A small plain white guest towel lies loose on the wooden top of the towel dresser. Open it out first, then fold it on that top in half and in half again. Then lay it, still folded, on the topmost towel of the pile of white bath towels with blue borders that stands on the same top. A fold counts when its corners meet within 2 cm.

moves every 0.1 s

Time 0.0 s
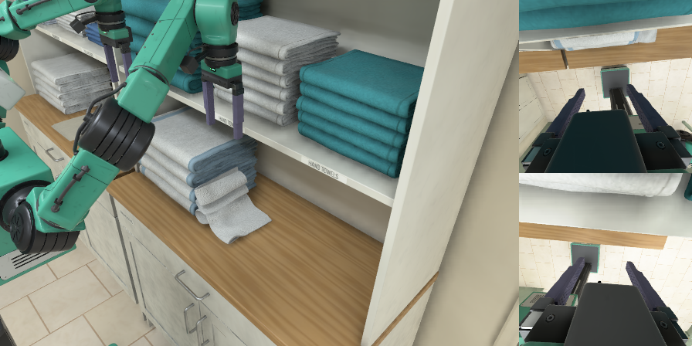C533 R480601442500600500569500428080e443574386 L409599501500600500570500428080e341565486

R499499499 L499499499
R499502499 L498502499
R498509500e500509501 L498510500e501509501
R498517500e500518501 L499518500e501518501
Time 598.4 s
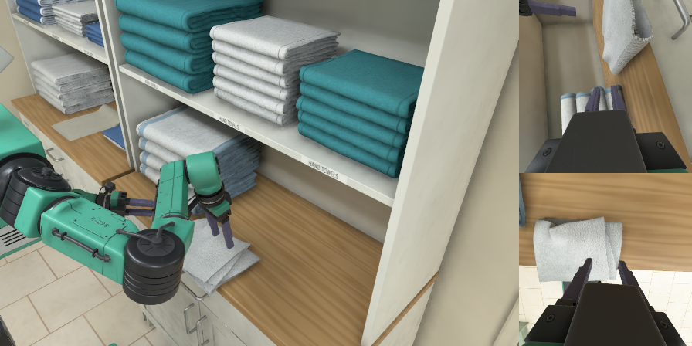C533 R476678441513598512566501425050e457617360 L429686482597521516480598496020e310647500

R501500500500500498500
R505502500501500496500
R508503500501499494500
R512503501502498492500
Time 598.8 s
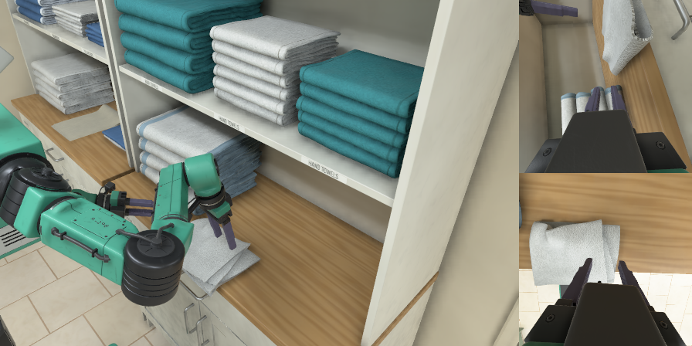C533 R478679441517598513566498425050e457617359 L429686482597521516479598496020e310647500

R515503501502497489500
R517504501502496487500
R518503502503495485500
R518501504504493483500
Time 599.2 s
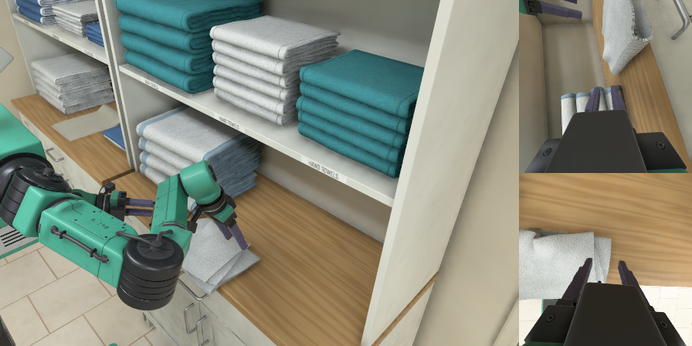C533 R485681442534592518569489429050e456618358 L429686482597521516479598496020e310647500

R515500506504491481500
R511498507503488480500
R505496509503485480500
R499495512503483480500e494505493
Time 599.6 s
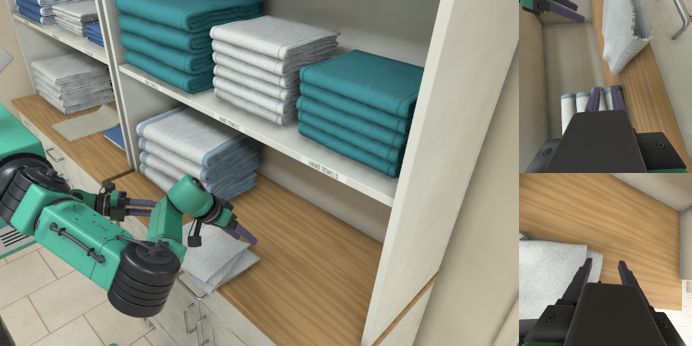C533 R491680445554579530575471441050e454618355 L429686482597521516479598496020e310647500

R494495511502482479500e493506492
R496498503499484478500e493505492
R506503489495489476500
R514507477492494473500
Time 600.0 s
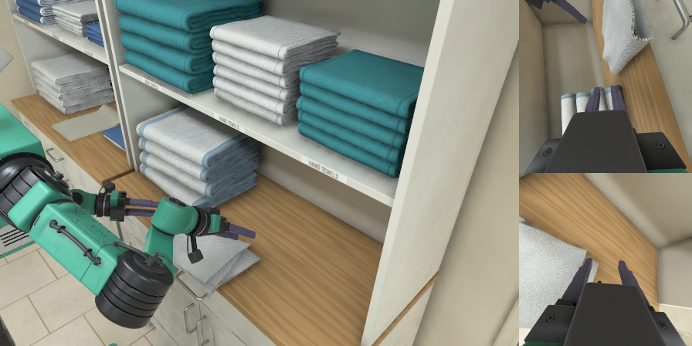C533 R490680446568560542573446459050e452620352 L429686482597521516480598496020e310647500

R515508470491496472500
R511507468490496471500
R505505467490495471500
R496504470491492472500e492507493
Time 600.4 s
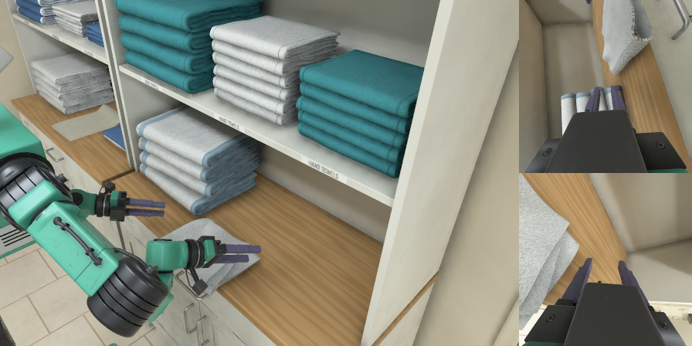C533 R495683433585534540546416473050e449622349 L429686482597521516479598496020e310647500

R487504474492489474500
R477506478493486477500
R471506481494484480500
R466507483494483483500
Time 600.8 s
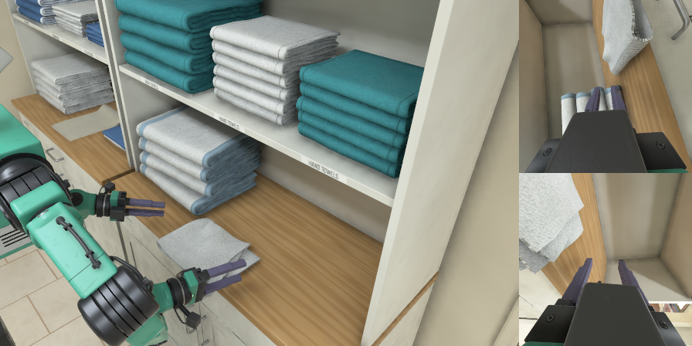C533 R487686423583510555519402489050e447624347 L429686482597521516479598497020e310647500

R463508485495483486500
R463508487496484490500
R465508487497485492500e494502495
R469507488498486494500e494502495
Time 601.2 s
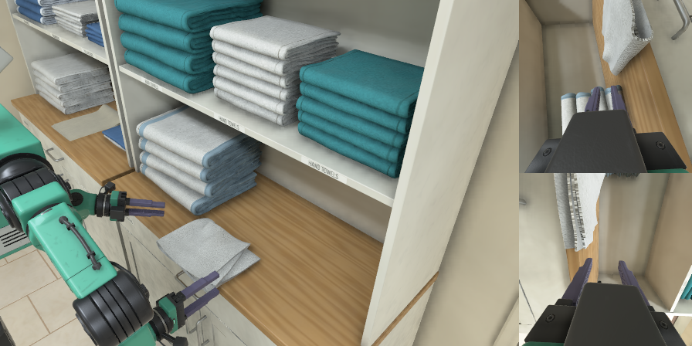C533 R471690416569501573504400498050e445625345 L429686482597521516479598497020e310647500

R474505490499489496500
R481503493499492498500
R488502496499495499500
hold
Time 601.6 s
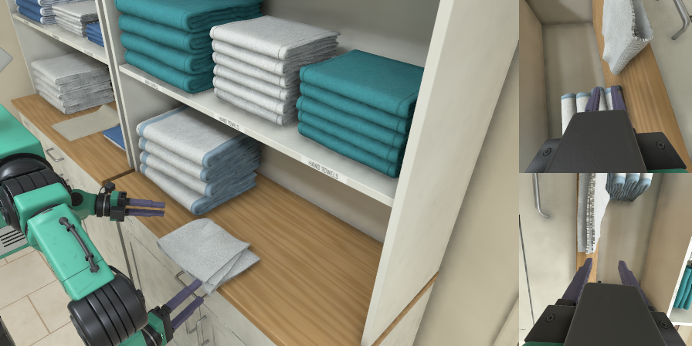C533 R463692413559500581500400500050e444625344 L429686482597521516480598497020e310647500

hold
R499499500
hold
R499499500500500500494
R502500505497497502500
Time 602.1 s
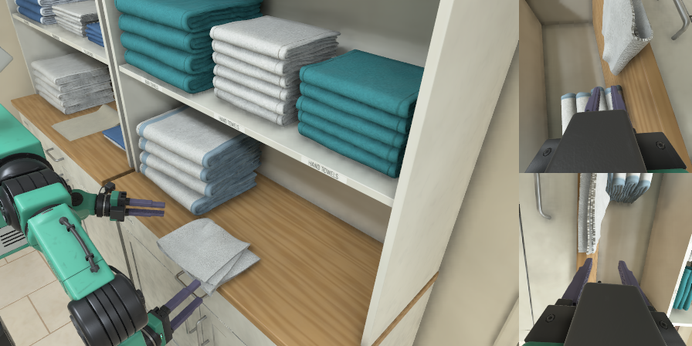C533 R463692413558501581501400501049e443625344 L429686482597521516479598497020e310647500

R506501510493494504487
R508502513490493506500
R507502514490492506493
R507502514490492506500
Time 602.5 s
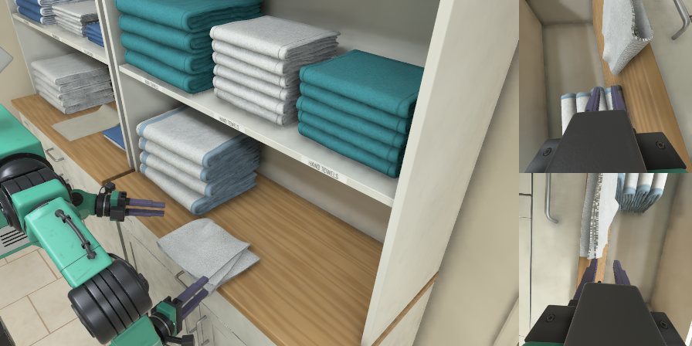C533 R466693419548516586507401514030e446617344 L429686482597521516479598497020e310647500

R506502512490492506500
R504504510493495504500
R502508508
R501509505
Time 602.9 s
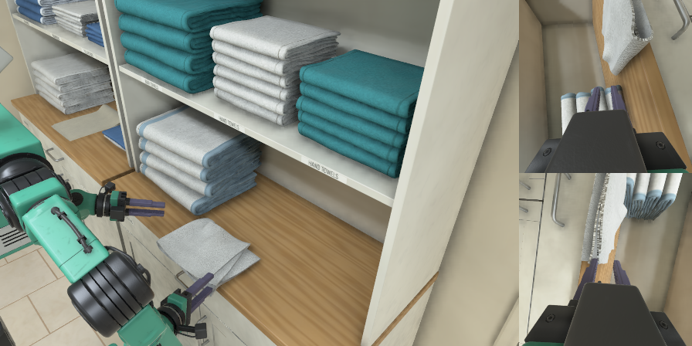C533 R468696423543525587511403523030e447614344 L429686482597521516479598496020e310647500

R501507503
R500503502
hold
R499499500
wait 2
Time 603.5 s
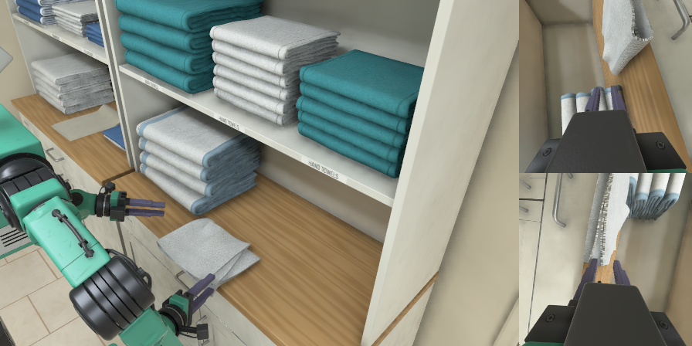C533 R469698424543525587511403523030e447616344 L429686482597521516479598497020e310647500

R501498502
R503497505
R504495507
R504495507500499500494
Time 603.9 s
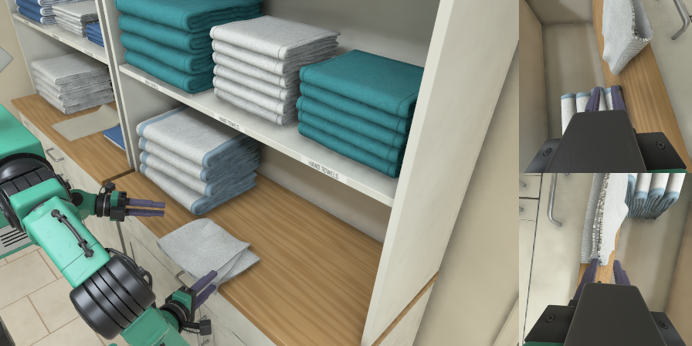C533 R470697426542525587511403523030e447616345 L429686482597521516479598497020e310647500

R504495506
R503494506500500500500
R502495504
hold
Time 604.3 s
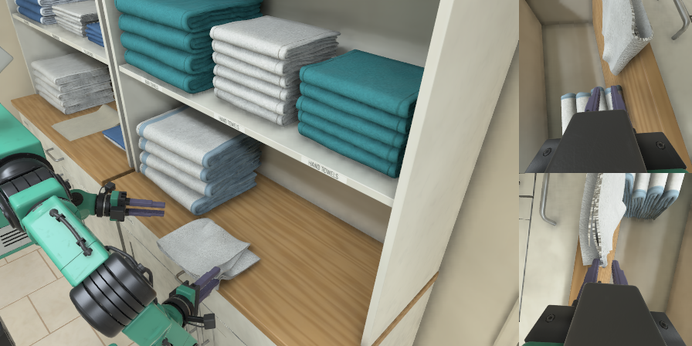C533 R472695428542526587511403523024e447615345 L429686482597521516479598497020e310647500

R499499500
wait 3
R499499500500500500492
hold
R499500500
hold
hold
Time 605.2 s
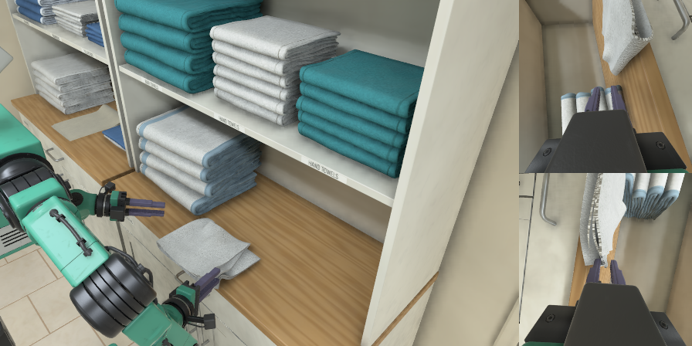C533 R472695428542526587511403523016e447615345 L429686482597521516479598497020e310647500

hold
R499499499500500500493
hold
R499498499500500500495
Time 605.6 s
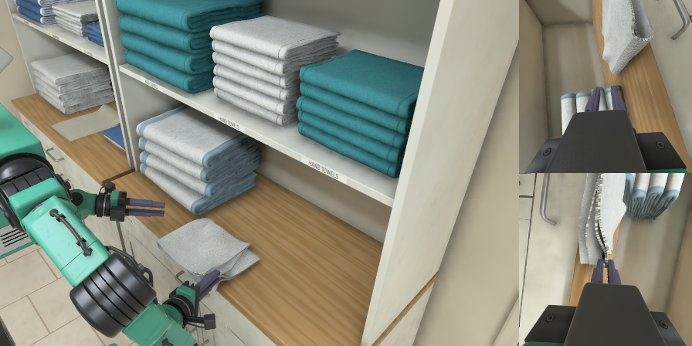C533 R472695428542526587512403523003e447615345 L429686482597521516479598497020e310647500

hold
R498499499
R498499499
hold
hold
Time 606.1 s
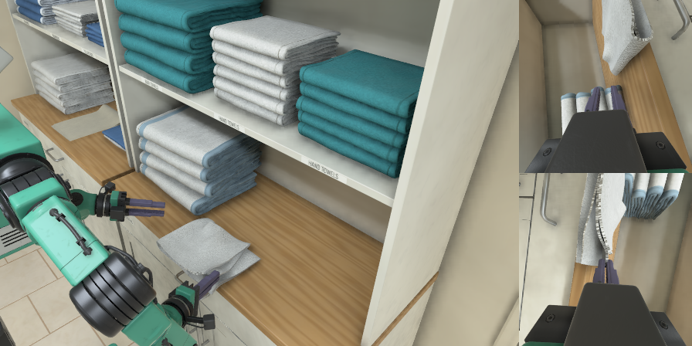C533 R472695427542526587512403523003e447614345 L429686482597521516479598497020e310647500

R498494501508503495500
R497488502515506491500
R495486501516509490500
R493488499515511491500
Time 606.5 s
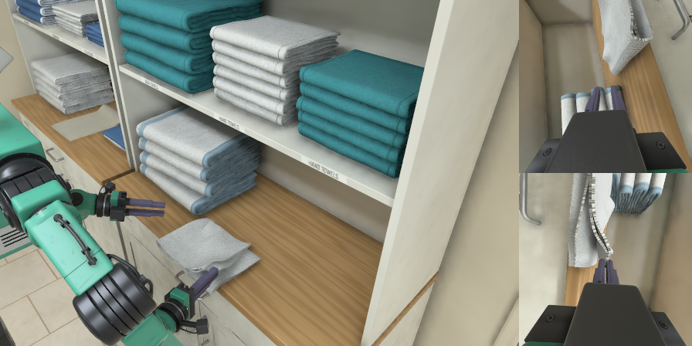C533 R471691428550508586503400507003e446622346 L429686482597521516479598497020e310647500

R492493496512512492500
R492499494509512494500
R493506493505510496500
R494510493502508498500
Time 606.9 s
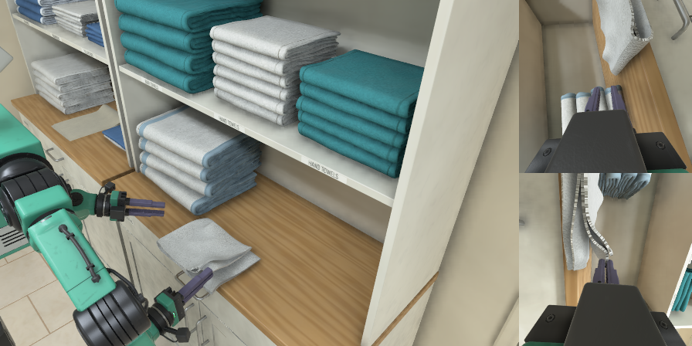C533 R468691426563492577495400493003e442633347 L429686482597521516479598496020e310647500

R496507495
R498502498500502500500
hold
R499499500
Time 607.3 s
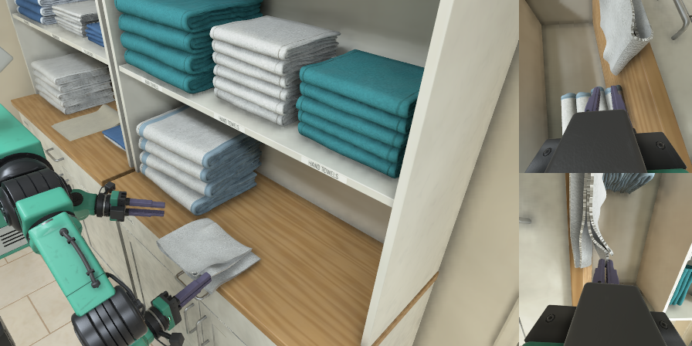C533 R467693425567491574494400494003e441636348 L429686482597521516479598497020e310647500

R499500499
R498505498499499501500
R497511497498498503500
R498514496496498504500
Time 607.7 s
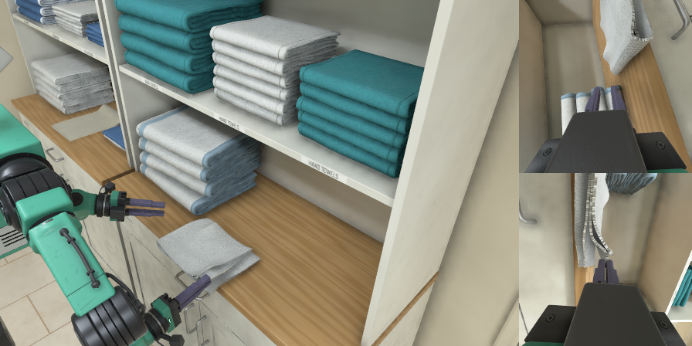C533 R467695424566494575496400495003e441636348 L429686482597521516479598496020e310647500

R499514496495498504513
R499506498
R499498499499499501523
R499495500
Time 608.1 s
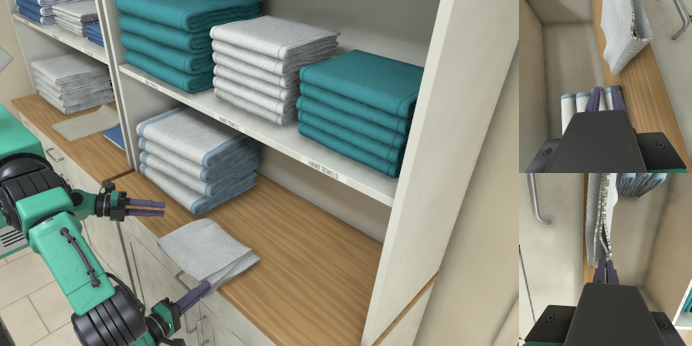C533 R467698423564500577500400500003e441635347 L429686482597521516479598497020e310647500

R499495499499499500527
R498497498498498501500
R496499495497496502530
R493499490496494503500
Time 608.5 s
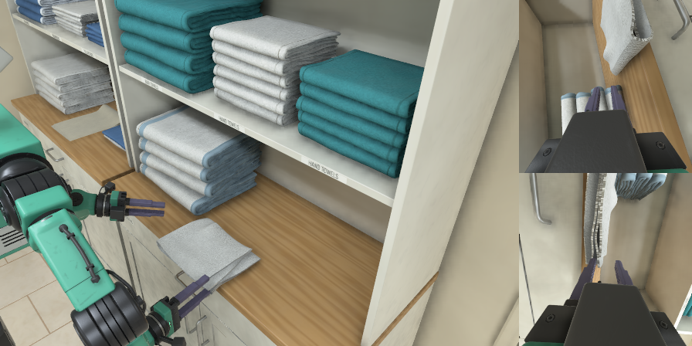C533 R466698422562503579502400503036e442631346 L429686482597521516480598496020e310647500

R491497487495492504500
R492493487495491504500
R495491490495491503500
R498493494497494502500
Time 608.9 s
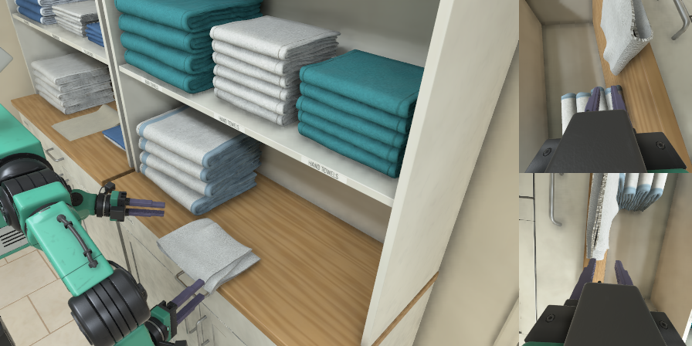C533 R463695417551513585507401511036e445621344 L429686482597521516480598497020e310647500

hold
hold
hold
hold
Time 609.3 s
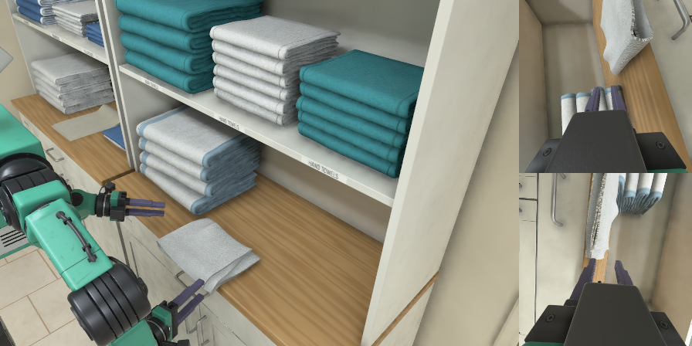C533 R463695417549514586507401512036e445619344 L429686482597521516479598497020e310647500

R504493507502501499509
R510489513503502498514
R511492515504502497500
R508498513504502497500
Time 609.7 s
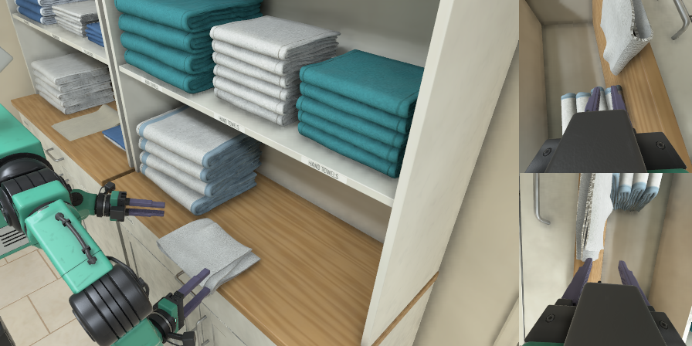C533 R467692422552508585504400507050e446620344 L429686482597521516479598496020e310647500

R505504508504501497500
R502510503504501498500
R500512501504500498500
R500511501503500498500
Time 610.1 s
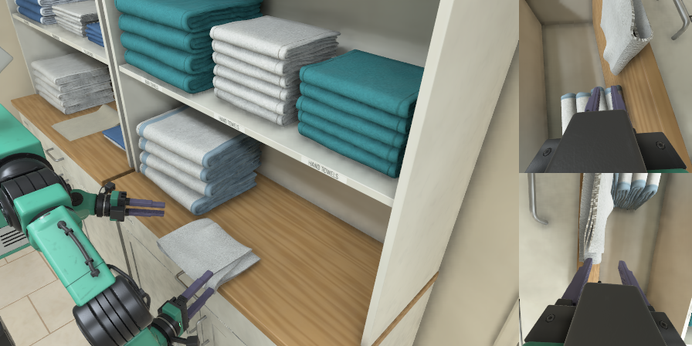C533 R468696423552501585501400501050e444628346 L429686482597521516479598497020e310647500

R500507501502500498500
hold
hold
hold
hold
